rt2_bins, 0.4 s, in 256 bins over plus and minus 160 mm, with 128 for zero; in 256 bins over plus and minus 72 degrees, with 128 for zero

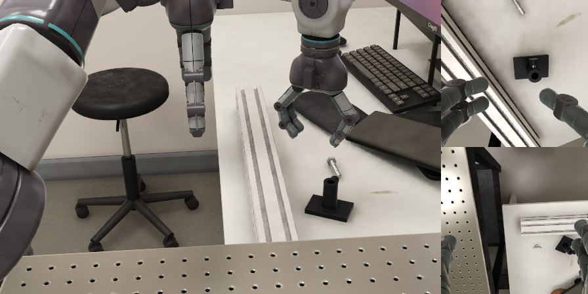R 573 -158 331, 0 0 -100, 0 100 0, 126, tips 0 -75 146, 12 74 147, -12 74 147. L 762 77 139, -1 1 -100, 82 -57 -1, 53, tips 0 36 140, 12 -35 139, -12 -35 139. Camera 588 -795 615, 1 87 -49, 100 -4 -4

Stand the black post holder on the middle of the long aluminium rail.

0 128 128 128 128 128 128 0 128 128 128 128 128 128 128 128 128 146 100 99 128 128 139 133 128 132 127 128 125 128 128 125 128
